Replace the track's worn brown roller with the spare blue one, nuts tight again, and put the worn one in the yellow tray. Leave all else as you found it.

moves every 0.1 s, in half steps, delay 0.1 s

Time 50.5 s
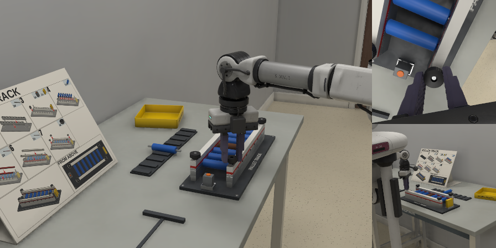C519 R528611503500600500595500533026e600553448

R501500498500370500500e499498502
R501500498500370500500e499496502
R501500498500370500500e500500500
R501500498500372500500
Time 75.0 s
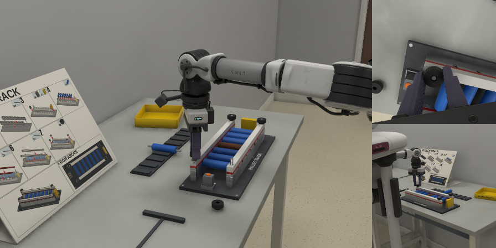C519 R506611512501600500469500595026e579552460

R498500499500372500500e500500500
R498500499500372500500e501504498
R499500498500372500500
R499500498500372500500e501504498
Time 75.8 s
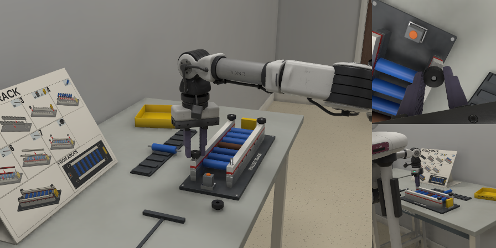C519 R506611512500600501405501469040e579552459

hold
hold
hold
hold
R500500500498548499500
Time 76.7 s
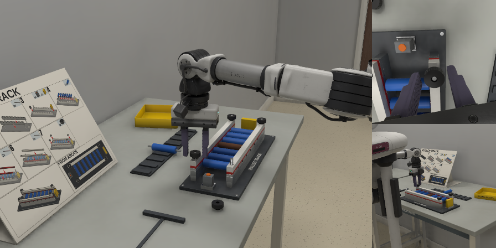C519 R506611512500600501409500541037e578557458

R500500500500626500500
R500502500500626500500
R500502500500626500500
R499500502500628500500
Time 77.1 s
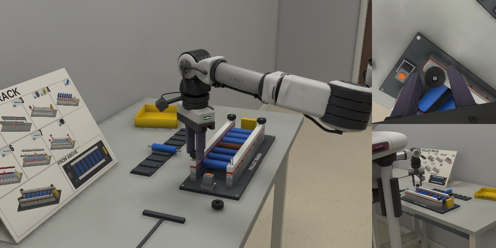C519 R506611512501600500474500596037e577562457

R499500502500628500500
R500500500500628500500
R500500500500626500500
R500498500500626500500
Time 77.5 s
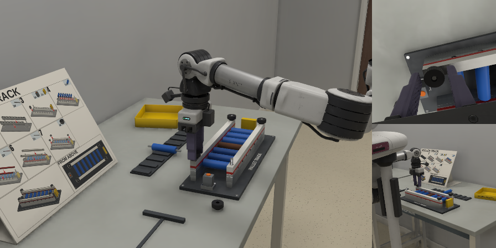C519 R506611512500600499558500581037e576566457

R500500500500628500500
R500500500500628500500e502492501
R500500500500628500500
R500498500500626500500
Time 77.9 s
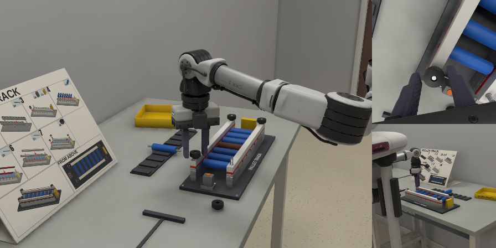C519 R506611512500600499600500506037e576566457

R500502500500626500500
R500502500500626500500e498502501
R500500500500628500500e504486499
R500498500500628500500
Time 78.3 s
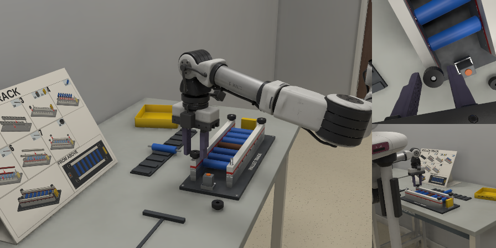C519 R506611512499600500568500427037e576567457

R500500500500628500500
R499502502500626500500
R500500500500620500482
R500498500500582500500
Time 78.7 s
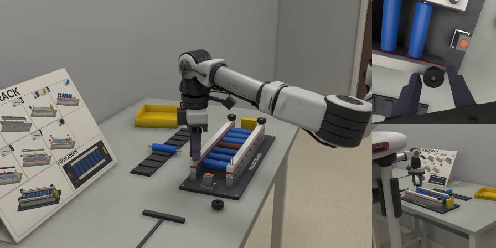C519 R506611512500600501487501401037e576569457

R500500500500538500500
R500500500
hold
hold
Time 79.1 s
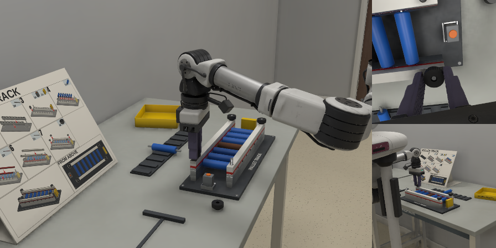C519 R506611512500600501471501404027e575570457

hold
hold
R500500500500500500490
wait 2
R500500500498450499500
R499500498498402499500
R498498499500376500500
R498498499500374500500
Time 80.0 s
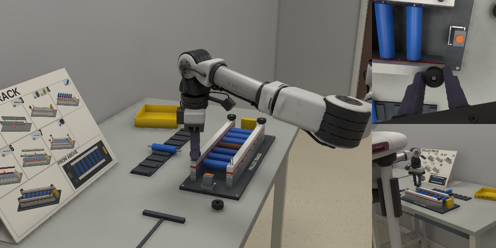C519 R506611512500600500513500401027e576568457

R498498499500372500500
R498498499500372500500
R499498498498372499500
R499498498500372500500
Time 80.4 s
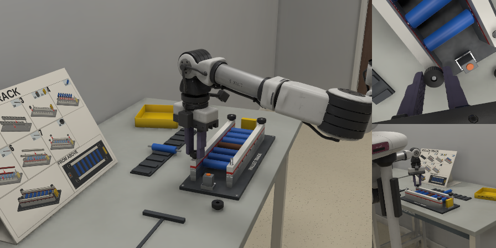C519 R506611512500600500585500448027e577563457

R501498498500372500500
R501498498500372500500
R501498498500374500500
R501498498500374500500
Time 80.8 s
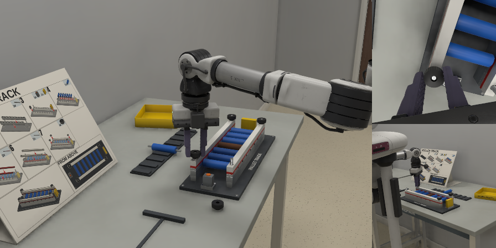C519 R506611512500600500597500523027e578560458

R501498498500372500500
R501500498500372500500
R501500498501372498500
R501500498501372498500e501490504
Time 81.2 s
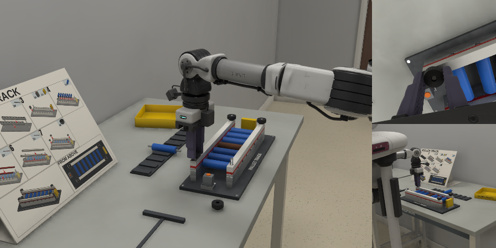C519 R506611512500600500534500594027e579552459

R500500500500372500500e500502500
R500500500500374500500
R500500500500374500500e498504499
R501500498500372500500
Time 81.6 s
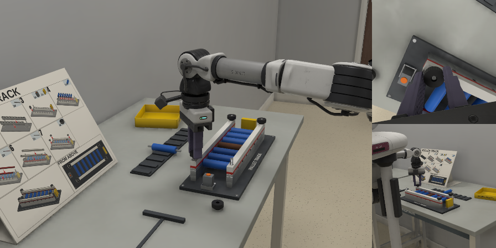C519 R506611512500600500449500586027e579552460

R501500498500372500500e502496501
R501500498500372500500e501502498
R500500500500372500500
R500500500500380500514e503486503
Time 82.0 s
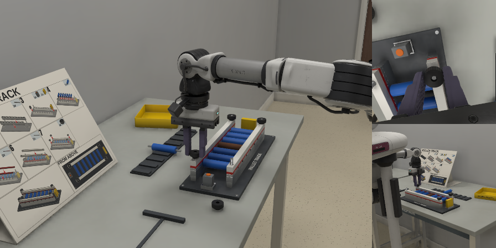C519 R506611512500600501401500515027e579552460

R500500500500420500510
R500500500500462500500
hold
R500498500
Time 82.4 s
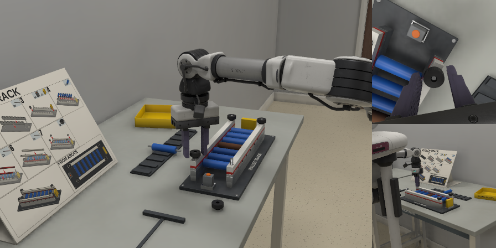C519 R506611512500600501406500466037e580550460

hold
hold
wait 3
R500502500500550500500
R500502500500598500500
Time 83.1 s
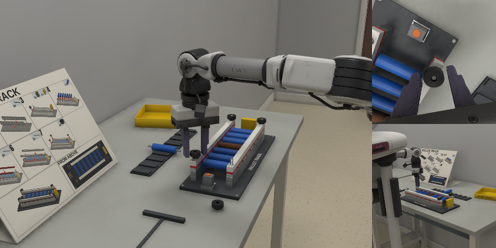C519 R506611512500600500403500477037e580550460

R500500500500624500500
R500500500500626500500
R500500500500628500500
R498500499500628500500
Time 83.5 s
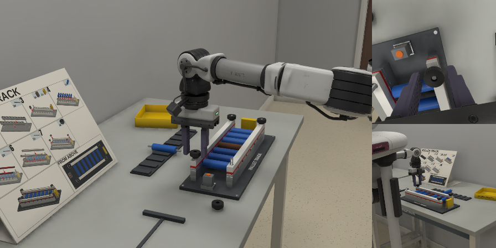C519 R506611512501600500420500560037e578556459

R498500499500628500500
R498500499500626500500e493532496
R500502500500626500500
R500502500500628500500
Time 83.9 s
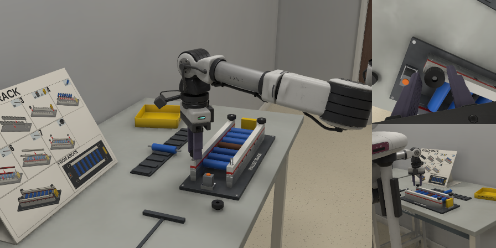C519 R505611512501600500496500600037e577562458

R502500501500628500500
R502500501500626500500
R502500501500626500500
R500500500500628500500
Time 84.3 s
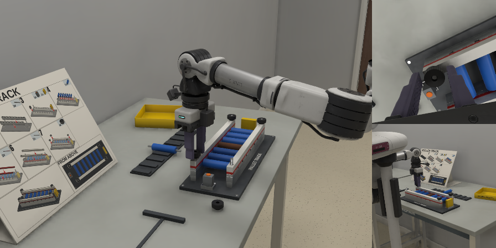C519 R506611512500600499575500567037e576566457

R499500502500628500500
R500502500500628500500e502496499
R500500500500626500500
R501498498500626500500
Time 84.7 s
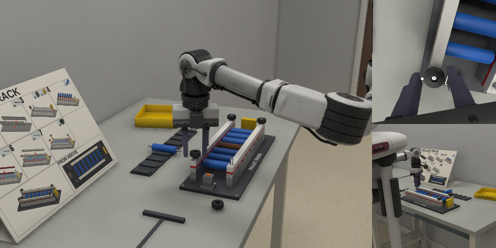C519 R506611512499600499599500484037e576567457

R500500500500628500500
R500500500500628500500e500502500
R500500500500626500500e504482501
R500500500500626500500
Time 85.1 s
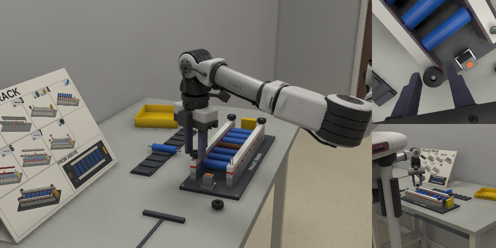C519 R506611512499600500550501413037e576567457

R500500500500628500500
R500502500500620500463
R500500500498580499500
R500498500500538500500
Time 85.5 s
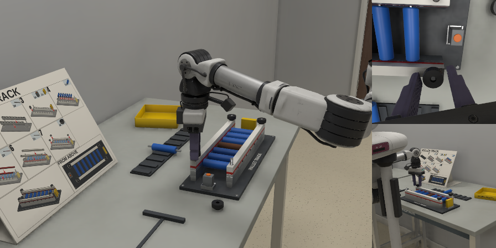C519 R506611512500600501479501402036e576568457

hold
hold
hold
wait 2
R500500500500450500500
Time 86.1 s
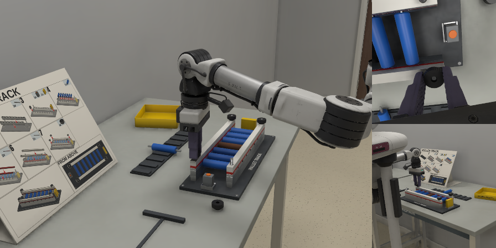C519 R506611512500600501471501404026e576569457

R500500500500400500500
R498500499500372500500
R498500499500372500500
R499498498500372500500
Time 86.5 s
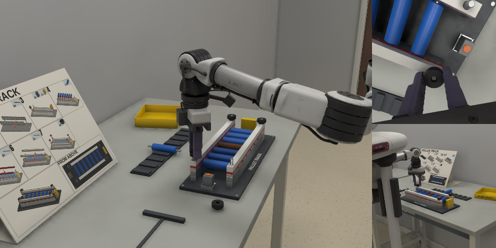C519 R506611512500600500545500411026e576566457

R499498498500372500500
R499498498500372500500
R498498499500370500500
R499498498500370500500
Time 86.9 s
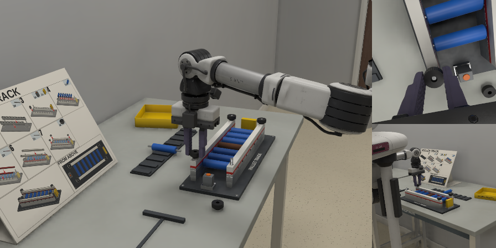C519 R506611513500600500598500479026e577561458

R501498498500372500500
R501498498500372500500
R501498498500372500500
R501498498500372500500
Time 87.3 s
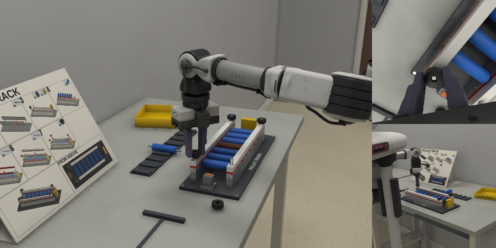C519 R506611513500600500577500563026e579555459

R501498498500372500500
R501498498500370500500e499492504
R501498498500370500500
R501498498500372500500e498502499
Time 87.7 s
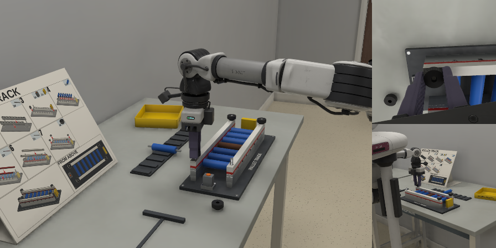C519 R506611512500600500499500600026e579552459

R500498500500372500500e498504499
R500498500500372500500
R500498500500372500500e500502500
R500498500500372500500e500502500
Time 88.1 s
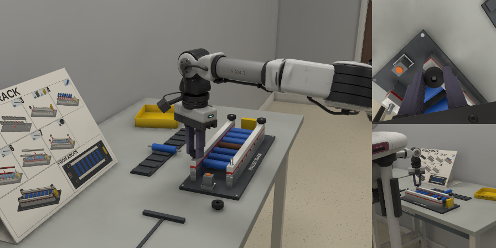C519 R506610512500600500421500562026e579552460

R500500500500372500500e500502500
R500496500500372500500e500500500
R502496501500380500500
R500500500500420500500
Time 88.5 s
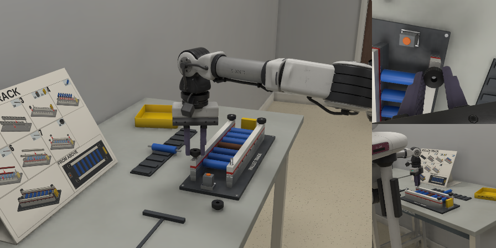C519 R506610512500600500402500479026e579552460

R500500500
hold
hold
R500488500
R500478500
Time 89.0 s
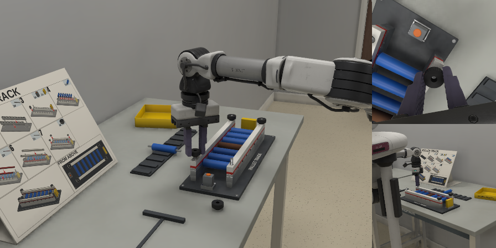C519 R506610512500600500406500465026e579551460

R502468501
R501468498500502500500
R496478491500514500500
R492490479500532500500e498516493
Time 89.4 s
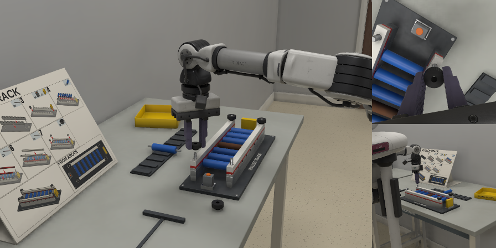C519 R506604512500600500406500467026e580548461

R485498460501562498500
R477496441500588500500
R472494431500604500500
R473494430500608500500
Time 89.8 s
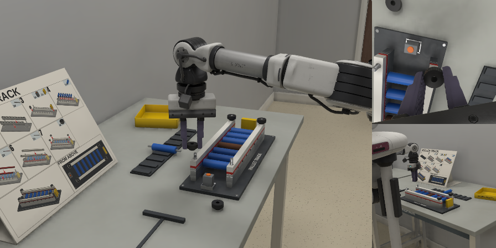C519 R502603503500600500401500513026e580554458

R475508436500598500500
R480528446499582502500
R486556463499560502500
R492576477500540500500
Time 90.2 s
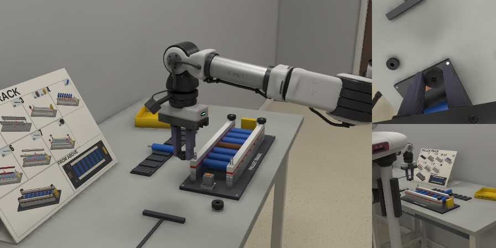C519 R498606491500600500428500570026e580560456

R495584488500528500500
R496582493500522500500
R495566494499516502500
R497550495500508500500
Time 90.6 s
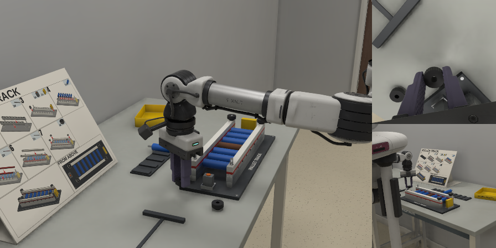C519 R497622488501600500443500582026e580569454

R499530498500504500500
R500516500
hold
hold
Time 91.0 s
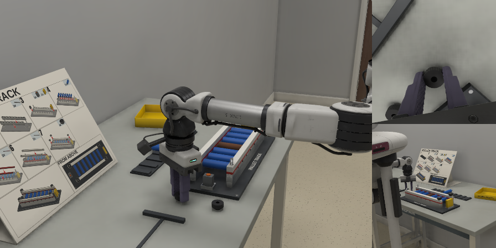C519 R496628488501600500446500584026e580571454

hold
R500500500500500500514
hold
hold
hold
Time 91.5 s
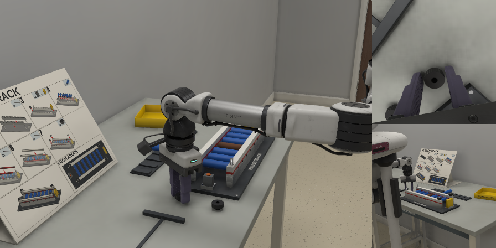C519 R496628488501600500446500584040e580571454

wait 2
R500494500
R498484499
R498474499
R500468500
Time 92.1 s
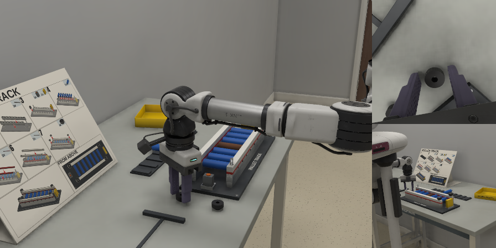C519 R496626488500600500446500584040e580569454

R500464500500508500500
R501460502500520500500
R502446509500544500500
R506422516500572500500
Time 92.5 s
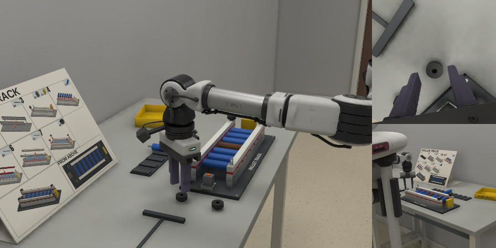C519 R496618488500600500454500589040e580566455

R514416531500596500504
R523434550500608500500e493484508
R529462571500614500500e490500507
R532484584500618500500e486498511
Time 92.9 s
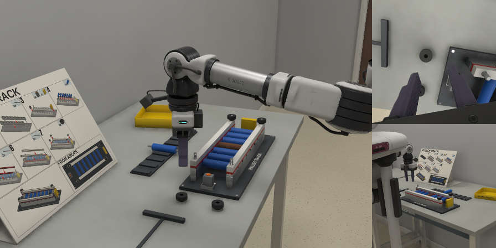C519 R499604496500600500519500598040e579562456

R534494591500620500500e490482514
R537496594500620500500e485486516
R539496595501618498500
R539498597501618498500
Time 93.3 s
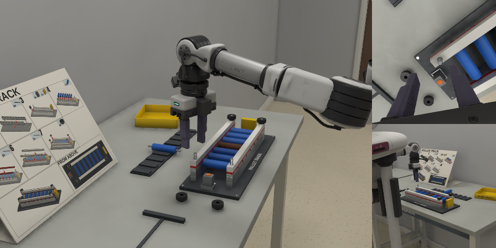C519 R507602514500600499586501552044e576560459

R539498595500620500500e474492526
R542498593500620500500e475484528
R542498593500620500500e467494534
R539500597501620498500
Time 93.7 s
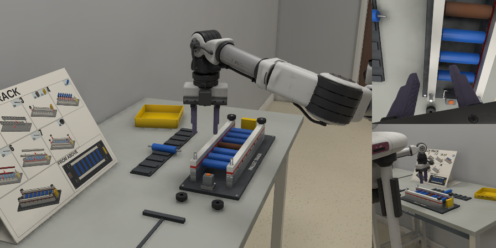C519 R515602533499600499596500471044e570559465

R536502598501618498500e458506544
R537502596500618500500e463488550
R537500596500620500500e462490551
R535498594500620500500
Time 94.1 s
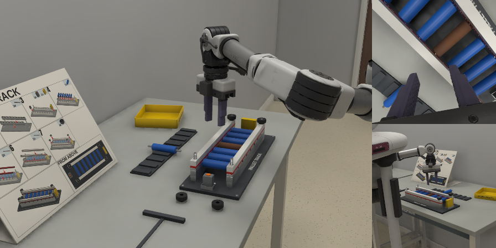C519 R523602553499600499543500410044e562558475

R535498594501618498500
R535498594501618498500e462496566
R537498594500618500500e467486570
R538498590502614501500e467498570
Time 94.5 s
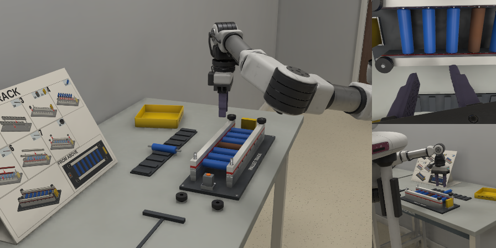C519 R530602572500600500462500408044e553558488

R532500576500596500500
R522500552500568500500
R514500531500540500500
hold
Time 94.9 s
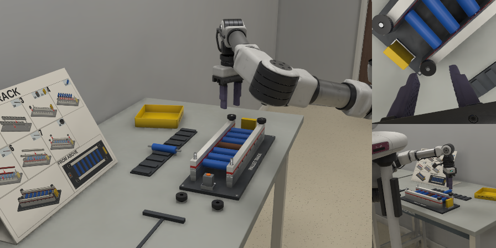C519 R535601585500600500416500445044e549560499

hold
hold
hold
R500512500500502500500
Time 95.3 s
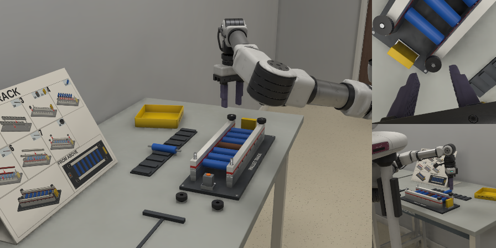C519 R536601586500600500414500449044e548560499

R502526501500506500500
R502542499
R501548498500504500500
R501538498
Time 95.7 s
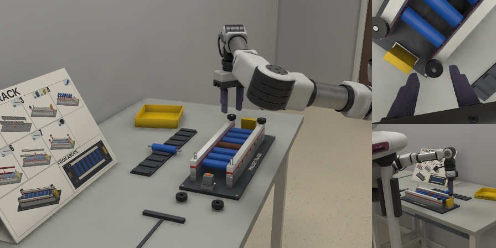C519 R536609586500600500413500451044e548564498

R501524498
hold
hold
hold
